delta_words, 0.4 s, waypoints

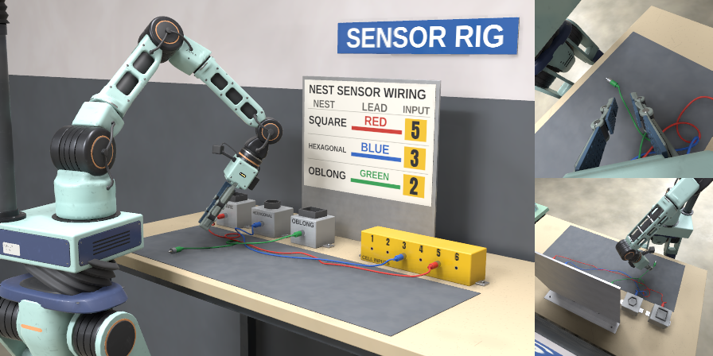R -156 439 1857, -57 82 -7, -15 -1 99, 30. Base. Camera 517, 0 17 98, 100 0 0

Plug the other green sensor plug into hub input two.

R left 32 down 7 tipaway 1 ccw 25 tipright 2
